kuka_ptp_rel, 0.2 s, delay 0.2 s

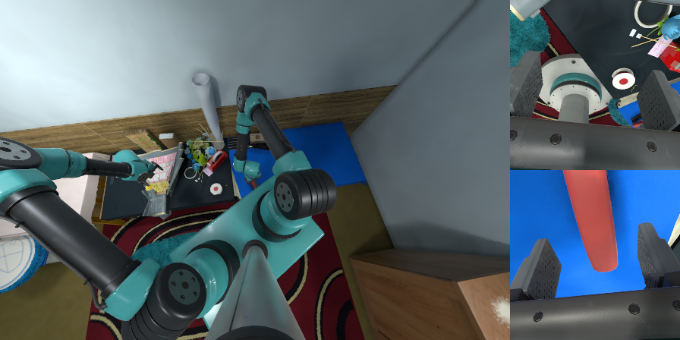R joints 22 91 112 34 -35 136, 301 -240 85, 0 0 -100, 13 99 0, 76. L joints 8 64 112 -88 20 100, 593 216 299, 1 0 -100, 35 -94 0, 94. Camera 14 -34 1165, 29 -22 -93, -61 -79 0

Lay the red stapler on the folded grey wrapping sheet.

R: PTP_REL {A1 1.33, A2 2.34, A3 -3.28, A4 0.11, A5 0.50, A6 -1.63}
